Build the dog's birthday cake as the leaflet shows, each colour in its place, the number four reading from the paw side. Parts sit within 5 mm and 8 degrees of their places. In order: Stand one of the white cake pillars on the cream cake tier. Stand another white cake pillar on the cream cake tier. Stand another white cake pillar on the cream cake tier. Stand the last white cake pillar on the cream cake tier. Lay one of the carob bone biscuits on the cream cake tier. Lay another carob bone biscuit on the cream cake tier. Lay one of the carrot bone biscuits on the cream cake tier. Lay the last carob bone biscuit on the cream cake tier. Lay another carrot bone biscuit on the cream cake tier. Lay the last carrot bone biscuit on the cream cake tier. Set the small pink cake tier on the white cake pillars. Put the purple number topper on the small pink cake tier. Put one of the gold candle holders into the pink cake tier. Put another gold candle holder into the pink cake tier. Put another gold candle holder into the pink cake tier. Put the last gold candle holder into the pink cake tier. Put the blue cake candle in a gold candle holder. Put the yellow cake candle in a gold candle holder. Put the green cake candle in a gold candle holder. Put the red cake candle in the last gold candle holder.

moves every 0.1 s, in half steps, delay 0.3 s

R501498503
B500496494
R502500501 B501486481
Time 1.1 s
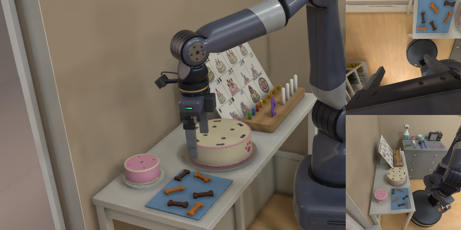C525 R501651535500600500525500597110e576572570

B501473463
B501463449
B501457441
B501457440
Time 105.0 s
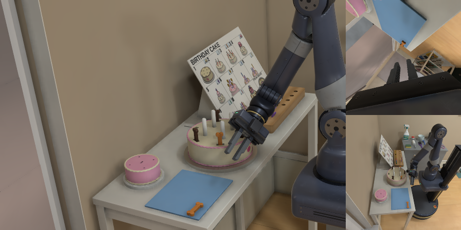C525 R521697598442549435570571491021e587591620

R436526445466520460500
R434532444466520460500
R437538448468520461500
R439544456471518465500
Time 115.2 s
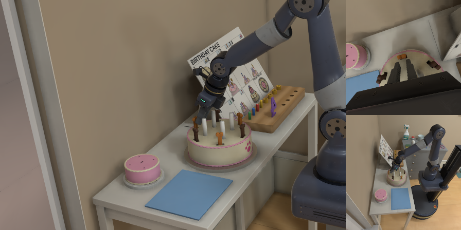C525 R502696664462590522551500586018e584592620

R420494446490498484540
R414504448488498483540
R413510449488500483540
R413518449490500484540
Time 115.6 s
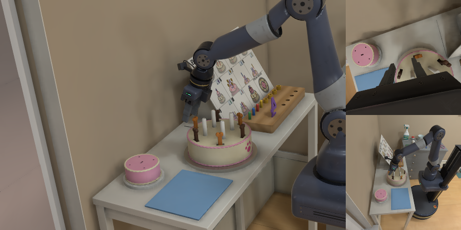C525 R492689654471594518551500586051e579593619

R415522450490500484532
R416528453488500483500
R420532455490498484500
R428540461491498487500
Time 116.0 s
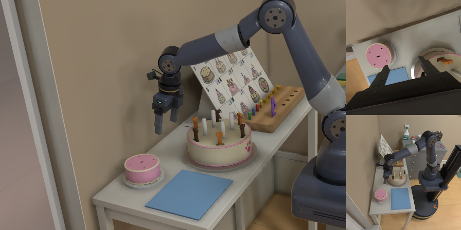C525 R475690645482598511551500586082e559602620

R438544467492500489500
R463540479495500493500
R485532490
R496520498
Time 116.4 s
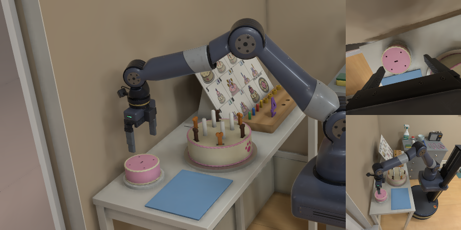C525 R456697634495600504550499587110e538618619

R500512500
hold
R502500501
hold
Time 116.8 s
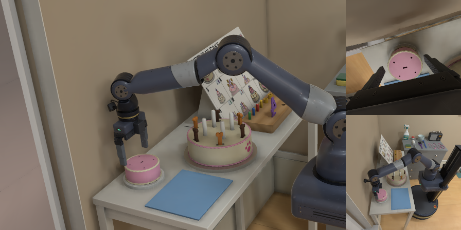C525 R449706630500600500550500586110e531627619

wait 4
R504496502
hold
hold
hold
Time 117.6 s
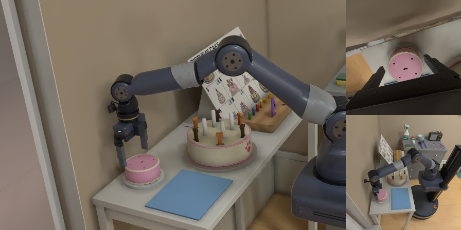C525 R449707630500600500550500586110e530627619

R502512501498500499500
R503526499
R505532498
R508532497
R510532498
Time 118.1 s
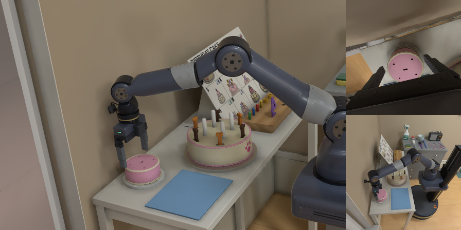C525 R449709631500600500550500586110e530628619

R512532495
R517524493
R521516490
R518508491
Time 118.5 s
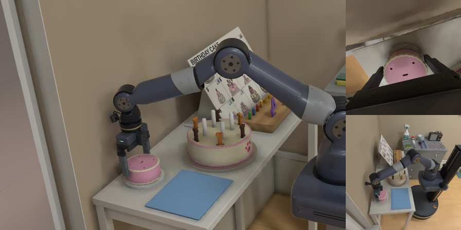C525 R450716630500600500550500586110e529629619

R512506495
R508506497500500500490
R505502498500500500477
hold
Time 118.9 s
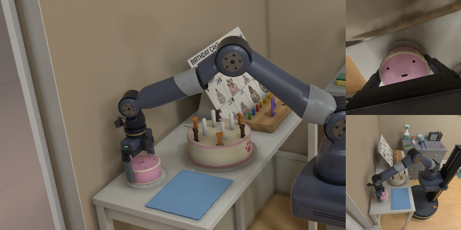C525 R453720628500600500550500587110e530627619

hold
hold
hold
hold
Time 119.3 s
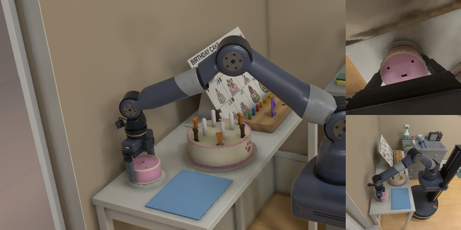C525 R454720628500600500550500587098e531627618

hold
hold
R502500501500500500497
R502498501
R502488501
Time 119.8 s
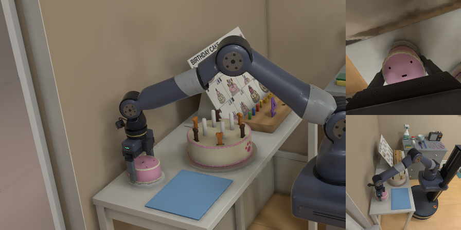C525 R454720628500600500550500587089e530627618

R502476501
R502470501
R504476500
R504484502
R502490501
hold
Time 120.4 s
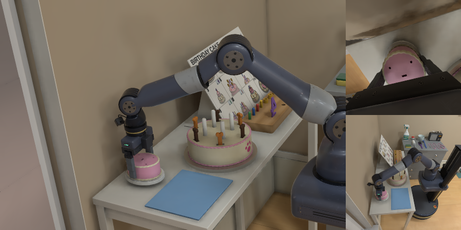C525 R454717628500600500550500587089e531626618

hold
hold
R506474501
R510450503
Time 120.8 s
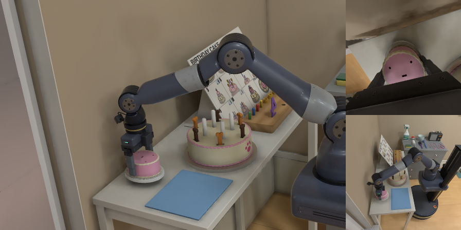C525 R454715628500600500550500587088e532625618

R518432509
R530428515
R543428522
R550432525
R556438526498502499500
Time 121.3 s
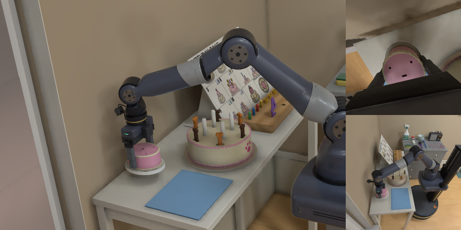C525 R455707628500600500550500587088e535621618

R560442528
R562446532
R564450533
R566456533
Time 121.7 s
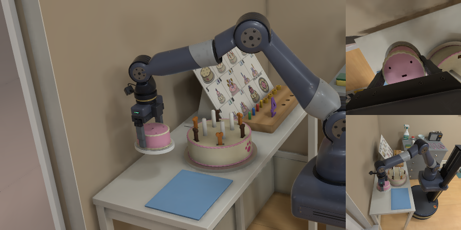C525 R465693633500600500551500586088e546611619

R570458533
R574464535
R574466535501502498500
R572470534
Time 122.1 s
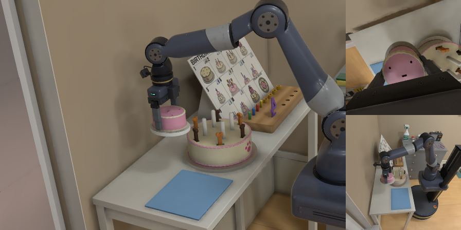C525 R479683640500600499551501586088e558602621

R574474535
R577482534
R575490533
R570506531
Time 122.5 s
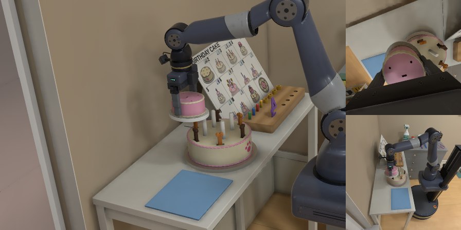C525 R495676647501600500551500586088e572596621

R558520527
R536528518
R518528509
R505520503
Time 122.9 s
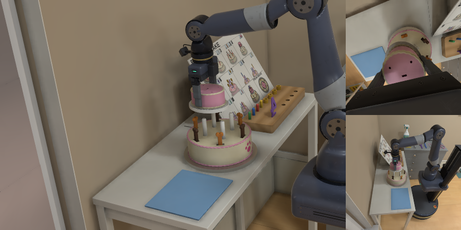C525 R511675655501600500552500586088e583592619

R502512501
hold
hold
hold
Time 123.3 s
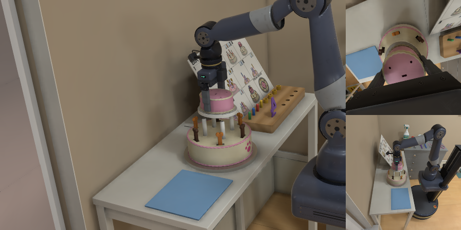C525 R516681657501600500552500586088e585592620

hold
hold
R501498498
hold
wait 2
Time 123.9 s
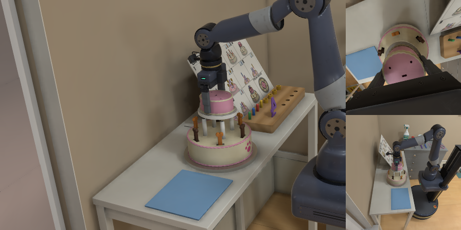C525 R515682657501600500552500586088e584592620

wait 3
R500504500499502502500
R500510500
R502510501
R502508501502500501506
R502506501
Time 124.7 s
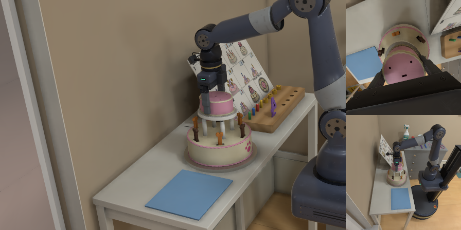C525 R515683657500600499552500585088e584592620

R503502499500500500508
R502502501
R500502500500500500506
R500504500
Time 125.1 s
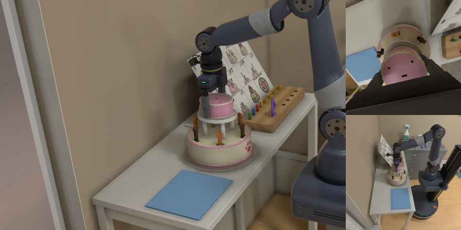C525 R515685657500600500552500585095e583592620

R501504498500500500505
R503502499
R502502501
hold
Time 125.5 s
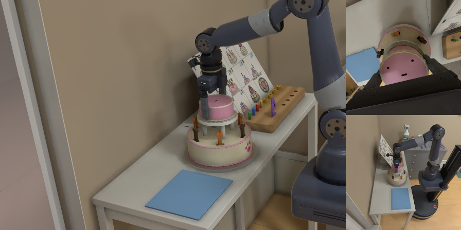C525 R515686657500600500552500585109e583592621

hold
hold
hold
hold
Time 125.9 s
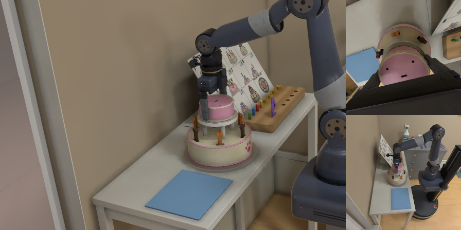C525 R515686657500600500552500585110e583592621

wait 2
R496476503
R492452507
R493440510500504500500
R499442515500508500460
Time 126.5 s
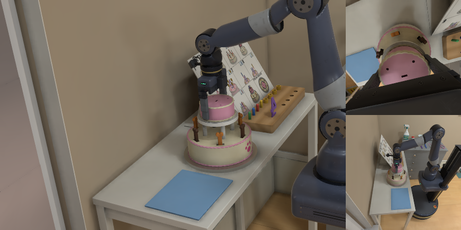C525 R515686657500600500552500585110e583592621

R522452531500520500460
R550468548500532500460
R569480562500546500460
R578492567500554500460
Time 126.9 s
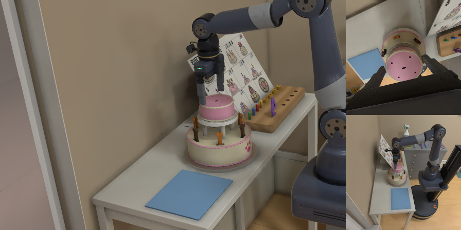C525 R514673660500600500556500583101e585592620

R582502568500558500460
R583510567500560500460
R579516565501560498460
R577518561501560498500
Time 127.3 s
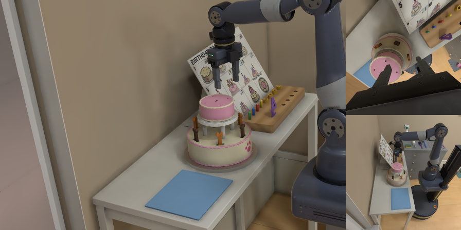C525 R527670671500600500578500562070e591591620

R574524558501560498500
R574530558501560498500
R576538559500560500500
R574546558500558500500
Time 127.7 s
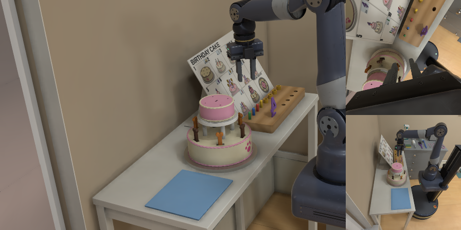C525 R544673685499600500598501521034e595590622

R565560553501554498500
R553570545501548498500
R535562529501534498500
R517548511503520499500
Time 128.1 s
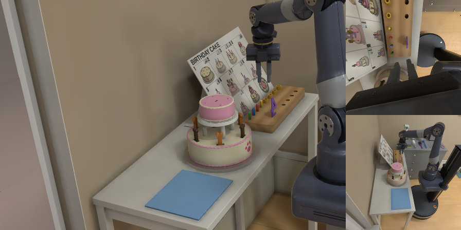C525 R563682699499600499596500471021e595591627

R505532503503510499500
R500518500
hold
R500500500
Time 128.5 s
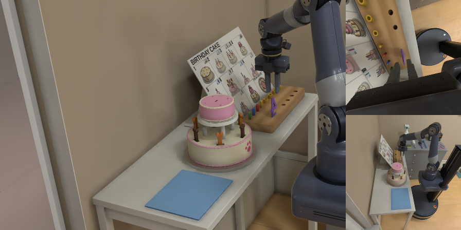C525 R569695704500600500587500450021e594593636

hold
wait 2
R500516500
R502534501
R500544500
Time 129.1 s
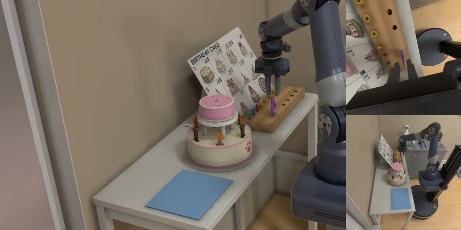C525 R569696705500600500586500450021e594594637

R500544500
R500536500
R500524500
R501514498
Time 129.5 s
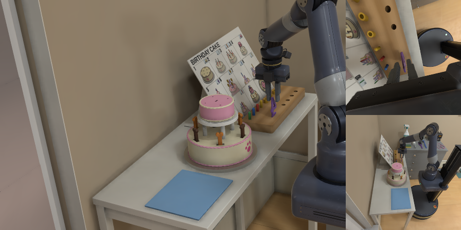C525 R569703705500600500586500450021e593595640

R501508498
hold
R500500500
R500500500499500502479
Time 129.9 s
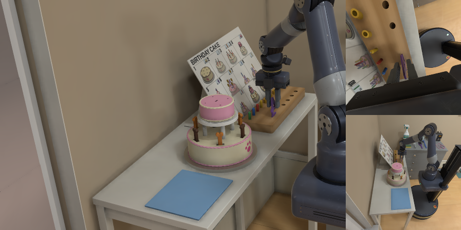C525 R569709705500600500586500450021e591597643

hold
R501500498500500500500
hold
hold
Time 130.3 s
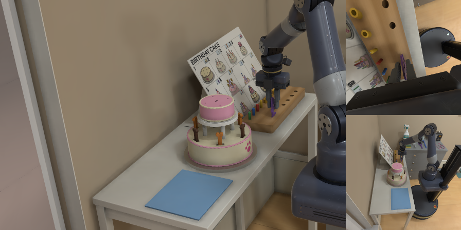C525 R569709705499600500586500450012e591597644

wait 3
R500502500
hold
hold
R500478500
R498452499500496500500
R496432496502476501500
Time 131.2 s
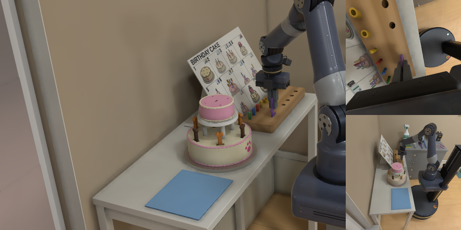C525 R569709705500600500586500450004e591597644

R491428491503456504500
R486434484504448506500
R481440479504442504500
R479448476505442503500
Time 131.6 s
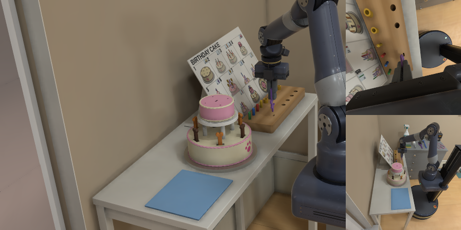C525 R568700704500600500590501457004e593594638

R475454474504442504500
R474458471504442504500
R472462470505442503500
R472468470506442501500
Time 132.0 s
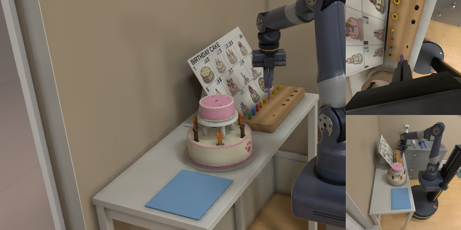C525 R564686700495600503600505503004e596591628

R472470470507442504500
R473470469507442504500
R473472469508444502500
R471474469510444503500
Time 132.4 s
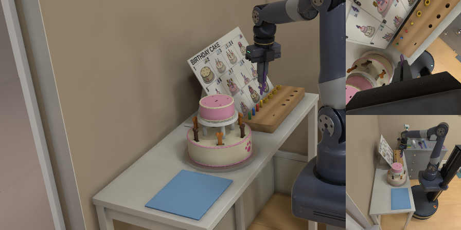C525 R557678693492600505588505547004e598590621

R471474469510442503500
R471476469511442501500
R469476469511442501500
R470478467511442501500
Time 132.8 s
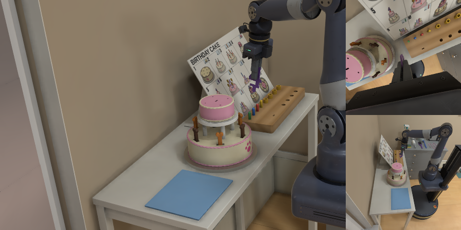C525 R551672686487599507560502580004e601589614

R470480467512444499500
R470482467512444499500
R468482466513444500500
R468482466513444500500
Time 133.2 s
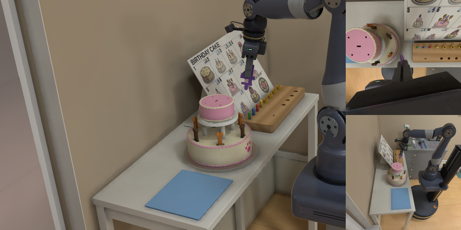C525 R545667680484598509525496597004e604589610

R467482463513442500500
R464484464513442500500
R464484461516444499500
R461486458516444499500
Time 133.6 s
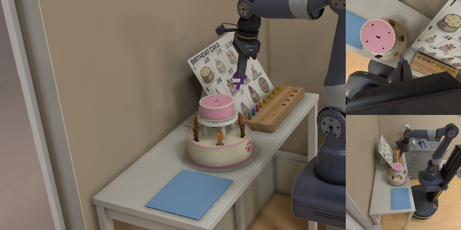C525 R537663672480597511477484596004e607589607

R459490457514446498500
R457494456514448498500
R461500458514454498500
R472508468512466499500
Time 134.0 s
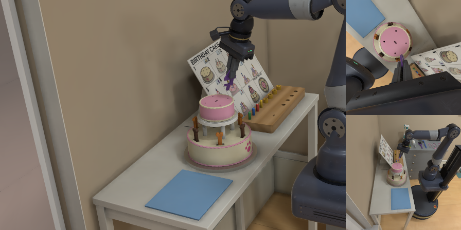C525 R528660663476596513439474575004e609589605

R483514480507476499500
R493514492
R499512497
R500506500500500500500
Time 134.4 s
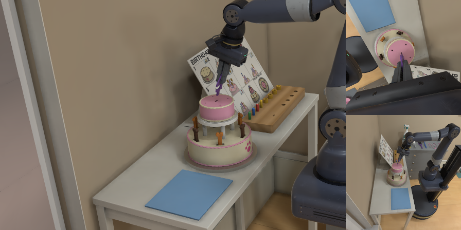C525 R521660655473595515420470552004e609589606

hold
hold
R502500501
hold
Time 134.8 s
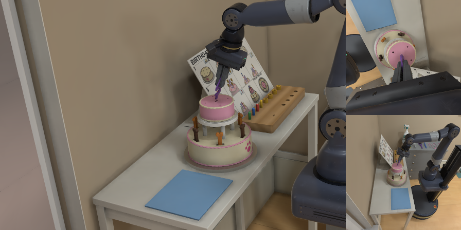C525 R520663654473595515418469548004e609589607

hold
R501500503
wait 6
R500504500
R499508497503500499500
R499508497
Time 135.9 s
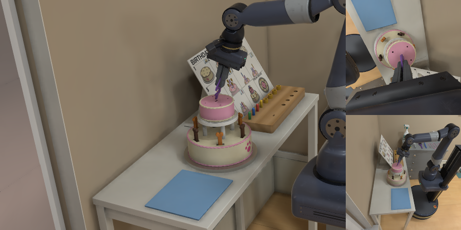C525 R520663654473595515418469548004e609589607

R500504500
R502504501
R503502499499500497500
R499504502494500490500
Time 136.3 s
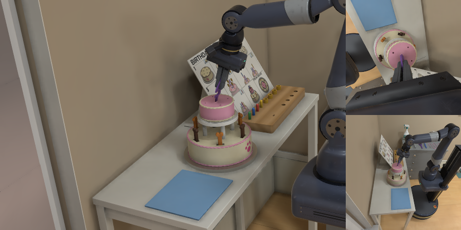C525 R520664654473595516417469547004e609589607

R493504505489500481500
R489506508486500475500
R487506507484500474500
R489510508487500478500
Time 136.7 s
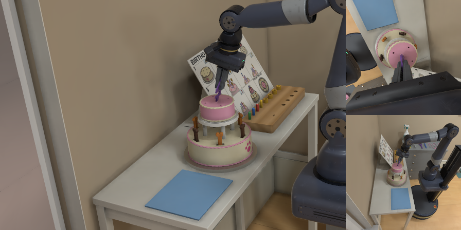C525 R520665654478597513416475548004e607589608

R493512505491500482500
R496512503495500488500
R499510502
R502504501498500499500
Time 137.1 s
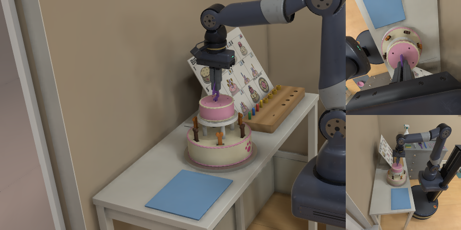C525 R517667655494600503413493550004e594590615

hold
hold
R500500500500500500514
R500500500500500500509
